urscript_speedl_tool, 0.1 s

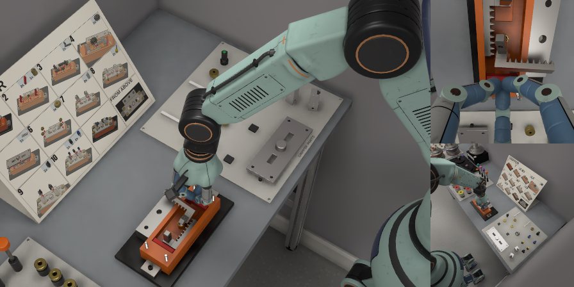R -38 1060 632, -7 100 -3, -46 0 89, 1, tips 0 -9 146, 9 3 146, -5 4 144. Base. Camera 1153, 0 81 58, 100 0 0

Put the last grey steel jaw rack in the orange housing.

speedl(in_tool([0.004, 0.005, -0.001, 0.00, 0.00, 0.00]), a=5)
rq_move(254)
set_thumb([0.000, 0.036, -0.012])
set_index([-0.040, -0.017, -0.016])
set_middle([0.027, -0.013, -0.022])
set_base([0.000, 0.000, 0.00])
